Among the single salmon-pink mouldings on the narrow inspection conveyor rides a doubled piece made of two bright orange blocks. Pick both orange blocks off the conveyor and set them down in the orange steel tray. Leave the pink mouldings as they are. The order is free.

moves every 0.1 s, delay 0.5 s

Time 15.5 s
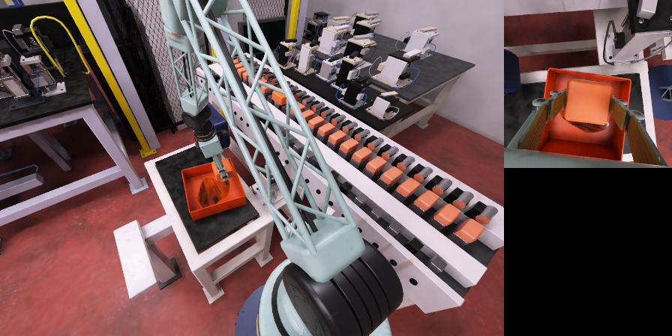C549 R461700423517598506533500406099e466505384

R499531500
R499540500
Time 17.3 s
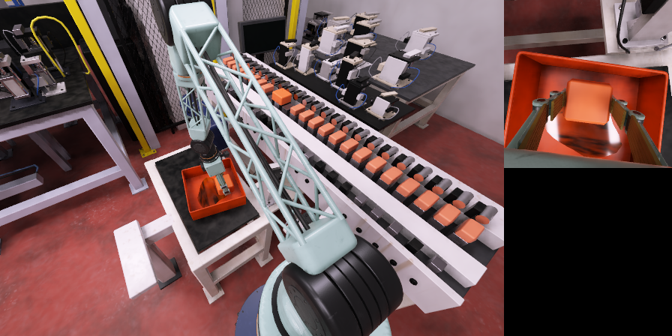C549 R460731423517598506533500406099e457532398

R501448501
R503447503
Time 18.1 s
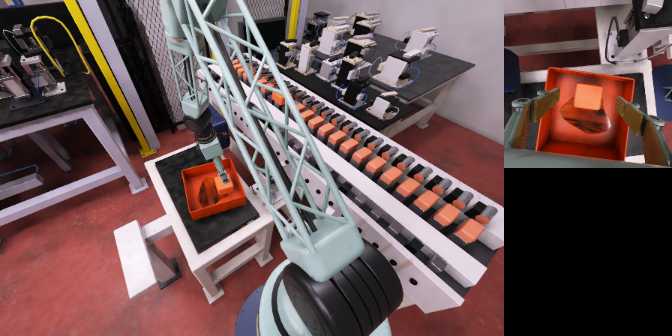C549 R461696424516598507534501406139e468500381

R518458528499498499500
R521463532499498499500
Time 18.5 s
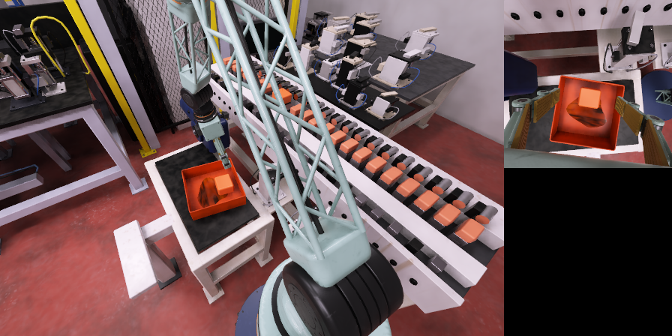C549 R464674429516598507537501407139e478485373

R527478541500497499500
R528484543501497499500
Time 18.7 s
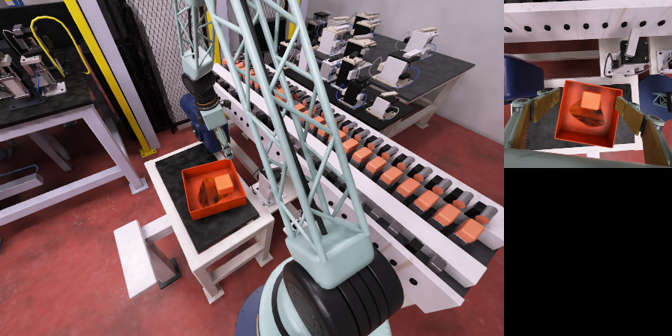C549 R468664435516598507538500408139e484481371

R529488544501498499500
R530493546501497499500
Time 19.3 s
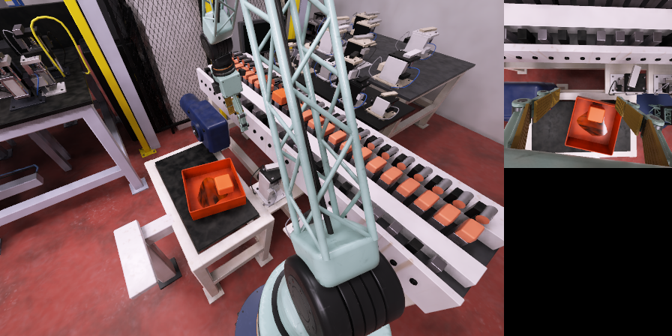C549 R486646462516599507544499410139e498481376

R530500546502498499500
R530499546502498499500
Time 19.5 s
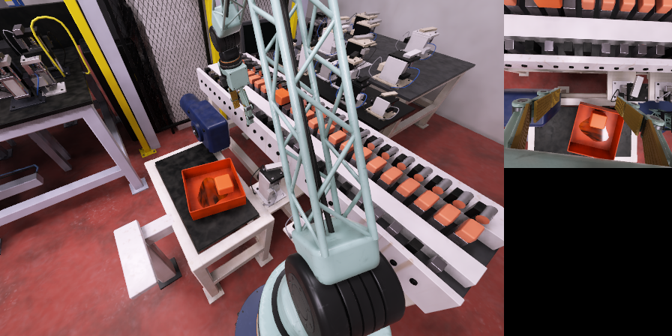C549 R491645470515599507546499411139e503484380

R530500546502497499500
R530500546
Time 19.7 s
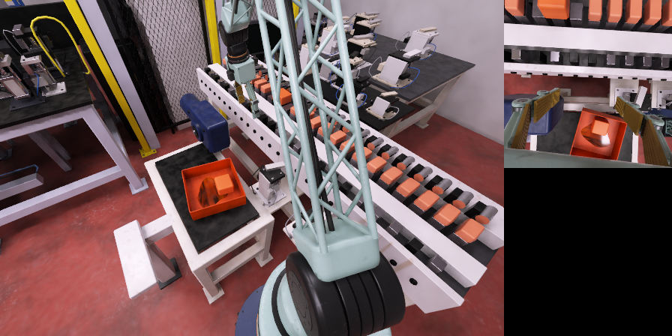C549 R499644482515599507548499412139e506488385

R530500546503498500500
R530500546503498500500
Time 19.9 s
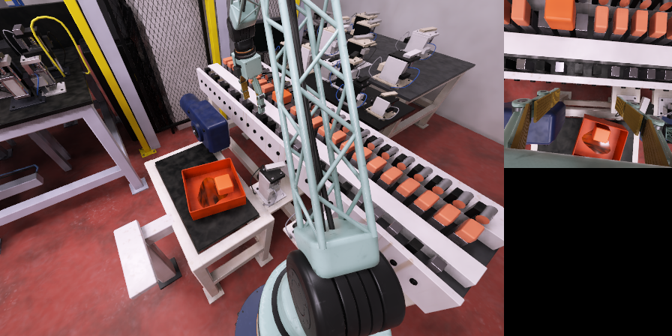C549 R505644492515599507550498413139e510493391

R530500546503498499500
R530501546
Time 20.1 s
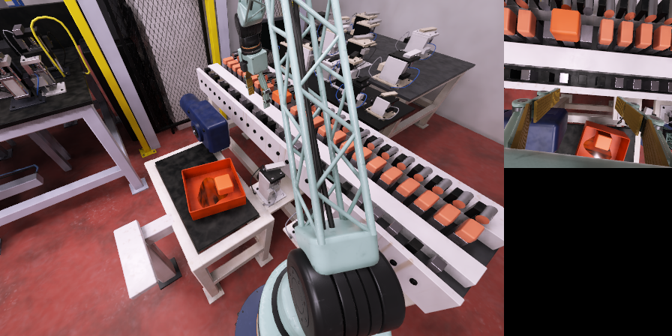C549 R512643502515599507552498414139e514498396

R530502546502499499500
R531505546
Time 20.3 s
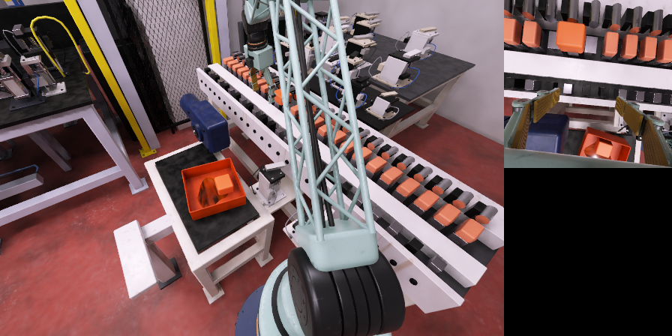C549 R517643509515599507552498415139e518505401

R528510543
R522515532
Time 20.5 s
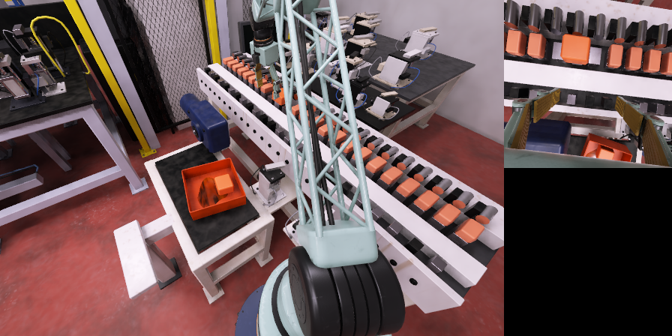C549 R525643521514599508554499416139e521512407

R514517521
R506511510
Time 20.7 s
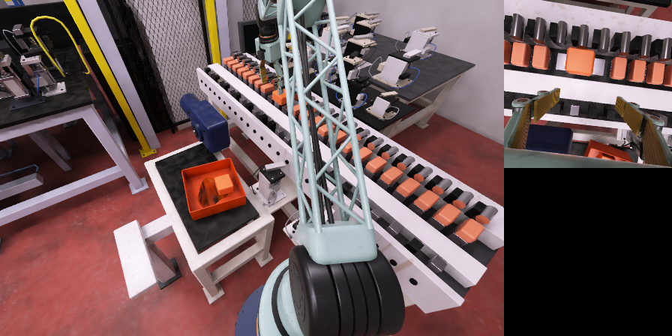C549 R530642529515599508554498416139e525522413

R502504504
hold
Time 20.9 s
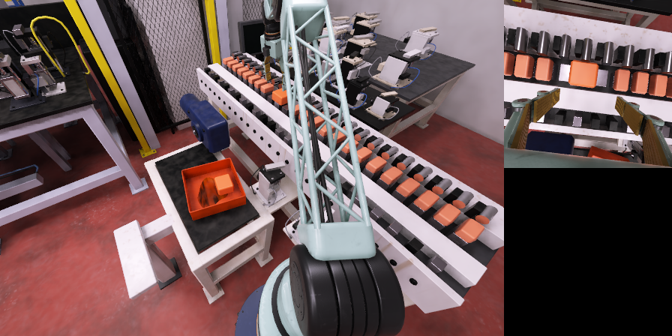C549 R536643538514599507555498416139e529534419

hold
hold
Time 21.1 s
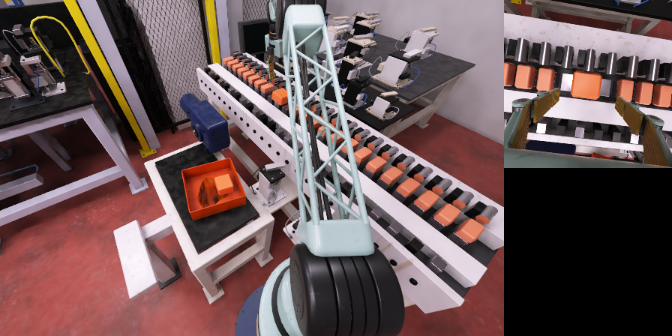C549 R541647544514599507555498416139e530543422

hold
R501508500
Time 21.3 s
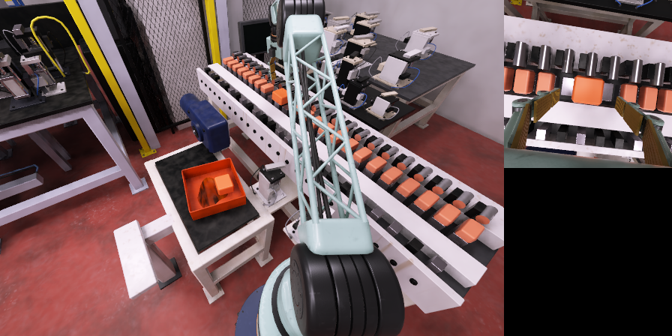C549 R542649545515599508555499416139e531543422

R502518501
R504531503
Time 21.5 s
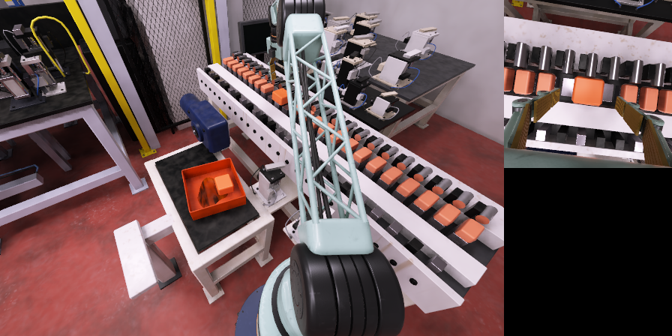C549 R542648546515598509555499416139e530542422

R505538504
R505538503
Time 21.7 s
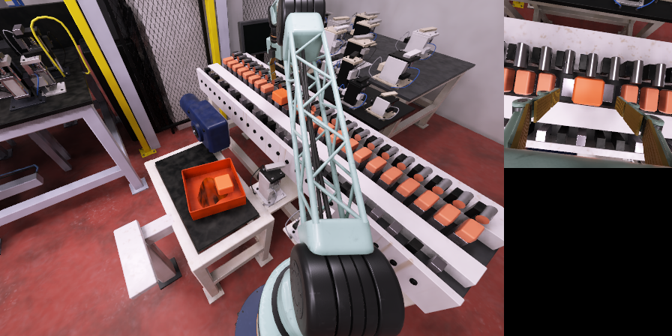C549 R542648546515598509555500416139e530542422

R504532502501499500500
R503522502
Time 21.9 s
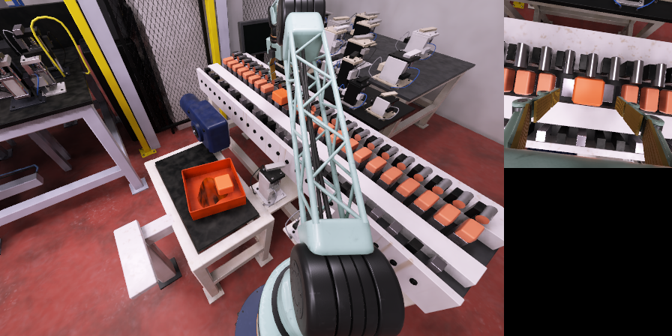C549 R542650546515598509555500416139e531544423

R502517501
R501509501
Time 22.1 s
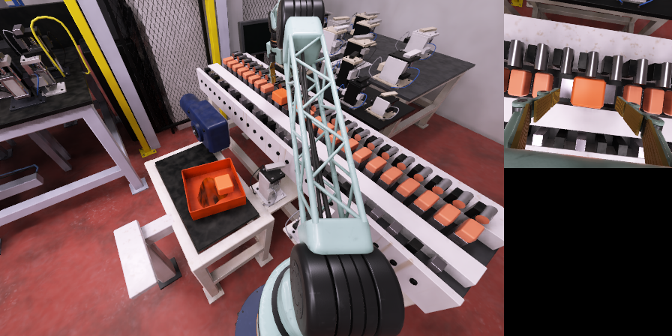C549 R543658546515598509555499416139e531549425

hold
hold
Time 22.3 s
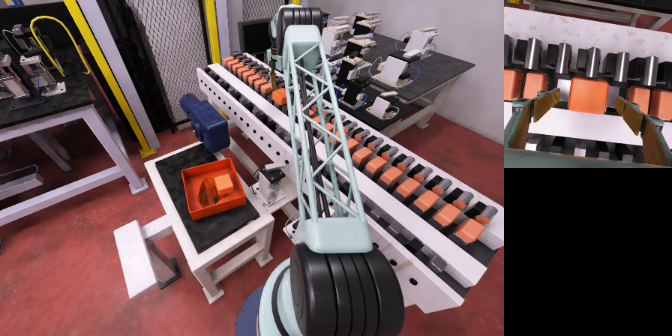C549 R544666547515598509555499416139e532553426

hold
R500500500500500500460
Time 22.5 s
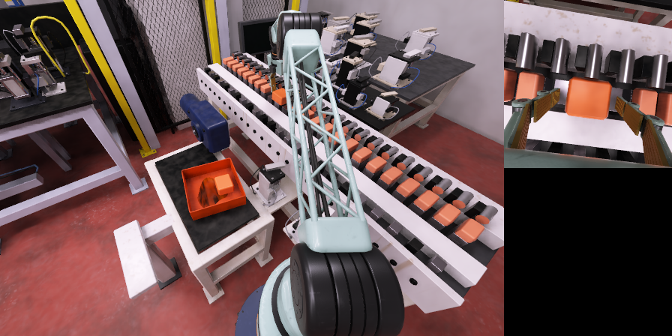C549 R545672547515598509555499417139e532555426

R500500500500500500460
R500500500500500500460
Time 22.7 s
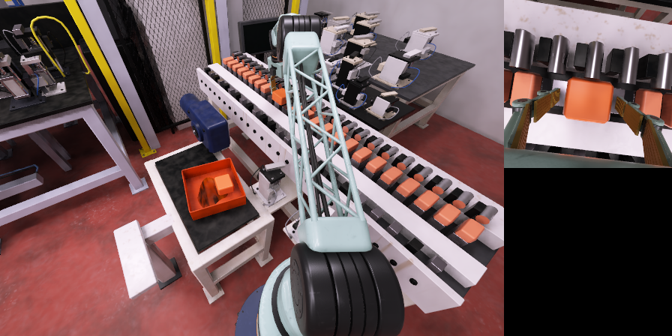C549 R545672547515598509555500417139e532555426

hold
R500499500500500500460
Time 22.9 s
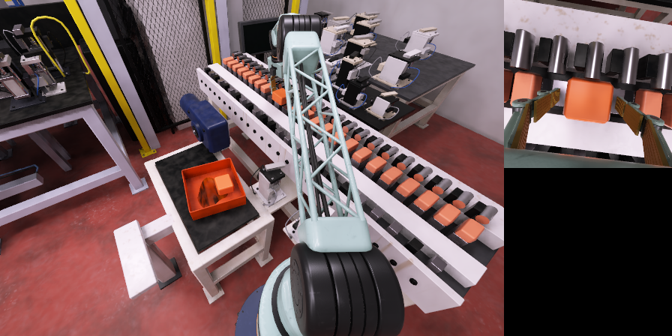C549 R545672547515598510555500417139e532555426

R500500500500500500460
R500500500500500500460
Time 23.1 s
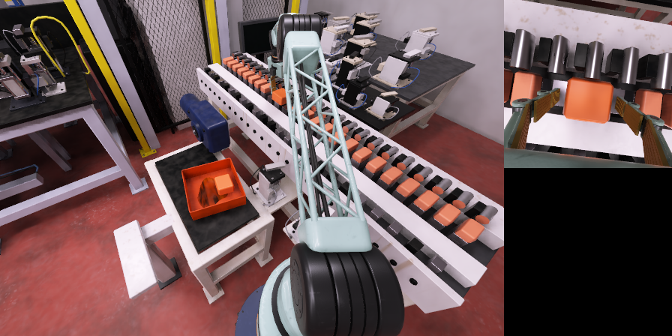C549 R545672547515598510555500417139e532555426

R500500501500500500490
R500498500500500500490
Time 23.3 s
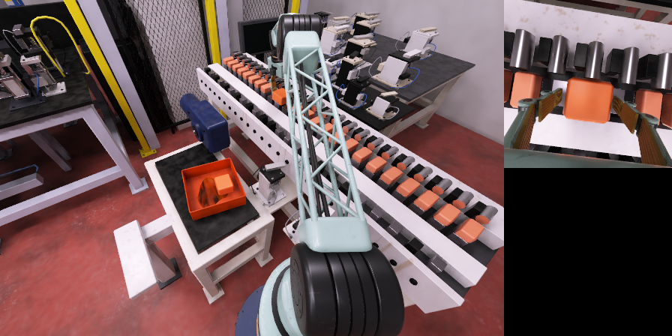C549 R545672547515598510555500417115e532555426

R500490500500500500490
R500478500
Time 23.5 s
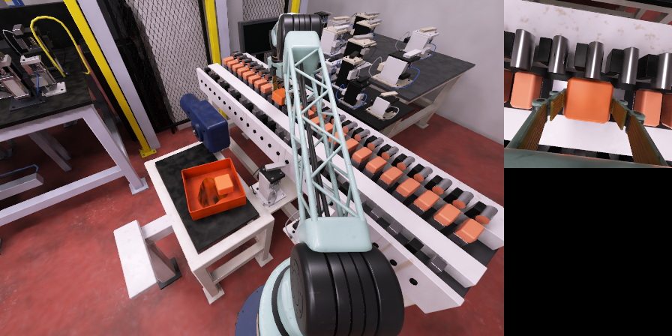C549 R545672547515598510555500417099e532554426

R499460499
R496448495
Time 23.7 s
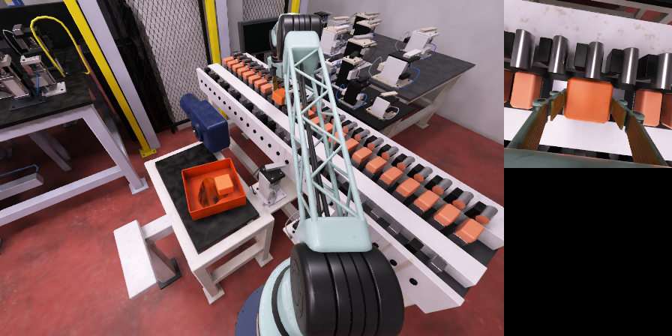C549 R545672547515598510555500417099e532555426

R488448486
R479455475
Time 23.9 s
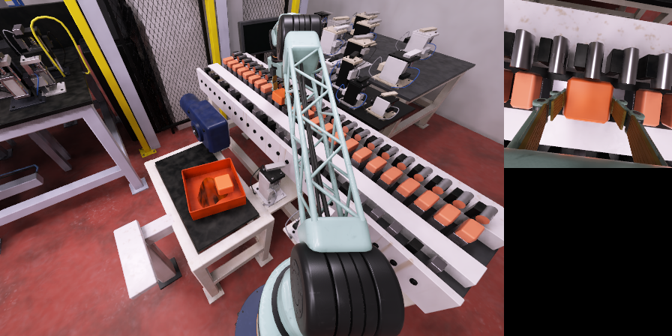C549 R545671547515598510555500417099e532554426

R472470466
R467481460499501500500
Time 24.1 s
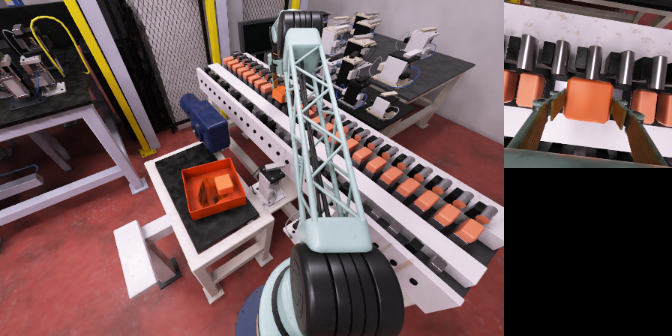C549 R545664547515598510555500417099e532550424

R464491458
R464496456497502500500
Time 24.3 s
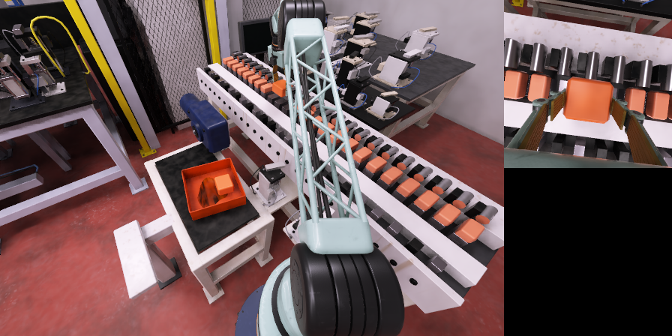C549 R542652545515598510555500417099e531540421

R464499457497502501500
R465501457497502501500
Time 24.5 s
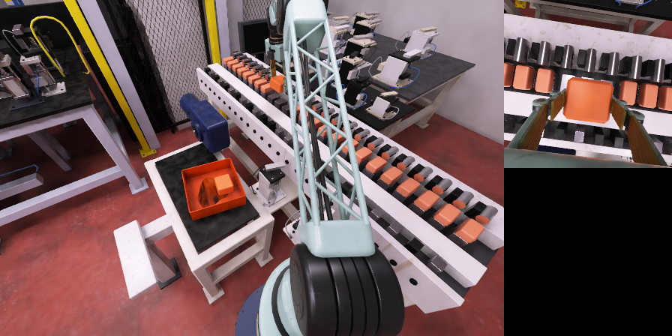C549 R537646538515598511555501417099e527527416

R465500457498502501500
R464500457498503501500
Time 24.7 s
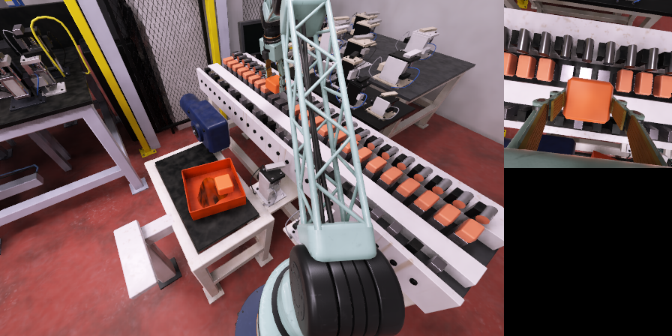C549 R527644526516598512554502416099e523516409

R464499457497503500500
R464500458497502500500
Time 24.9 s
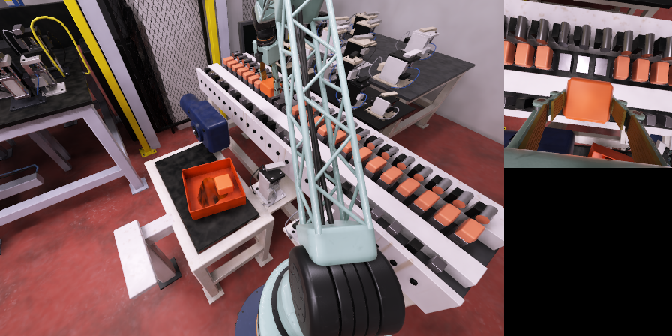C549 R521645519516598512553501415099e518509404

R464501458498502500500
R464501457498503501500
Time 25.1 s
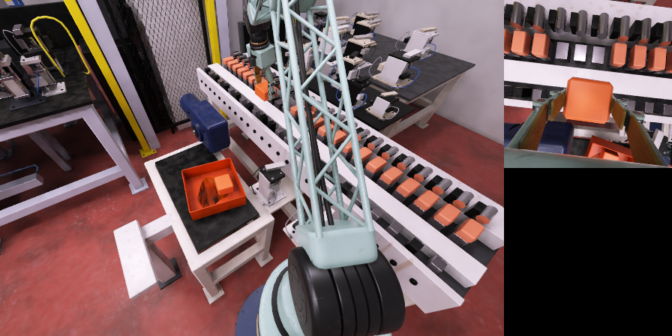C549 R513645510516598511552502415099e514502399

R464500457498503501500
R465500457498503501500
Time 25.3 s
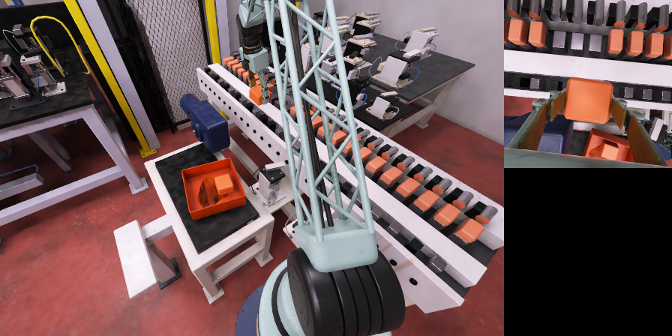C549 R505645500516598511550502414099e509497394

R464500457498503500500
R464501458498503500500
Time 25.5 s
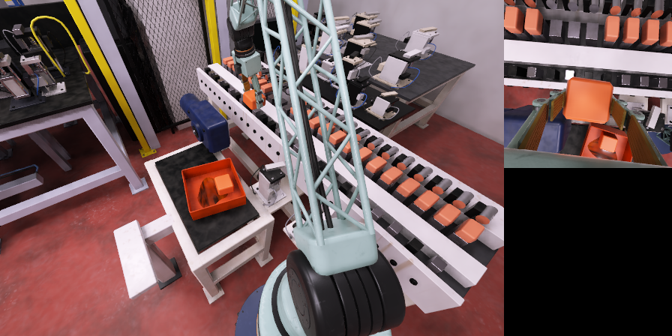C549 R497646491516598511549501413099e505493390

R464501458497503501500
R464500458498503501500
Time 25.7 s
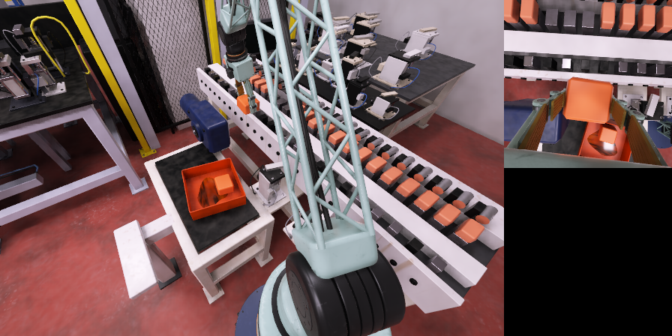C549 R489647482516598510547502412099e500489385

R464501457498503501500
R464503457
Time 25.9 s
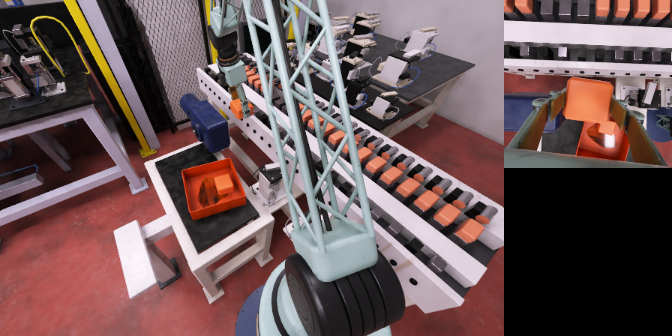C549 R479647470517598510545502411099e495485380

R465505458498502500500
R465509458498503500500
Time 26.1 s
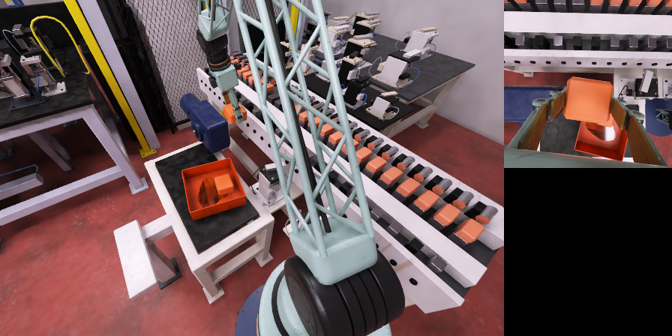C549 R473648463517598509543501410099e491483376

R465515460498503501500
R467520461498502501500
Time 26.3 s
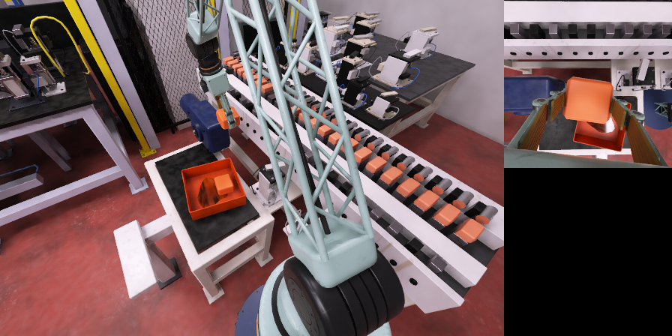C549 R465648454517598509541501409099e486481371

R469525463498502501500
R471531466499502501500
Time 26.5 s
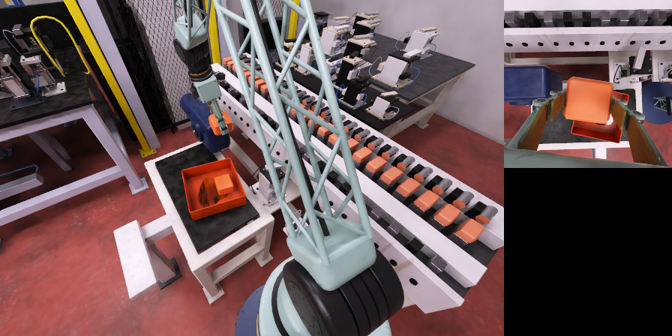C549 R458649444517598509540501408099e481479367

R475537470499502501500
R478542474
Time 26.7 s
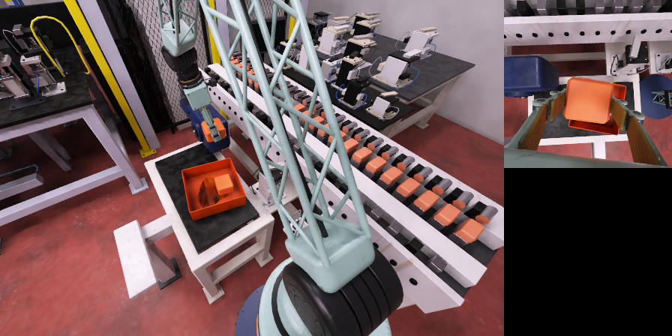C549 R450653436517598508538501407099e475479364

R482547480499501501500
R486550485499501501500
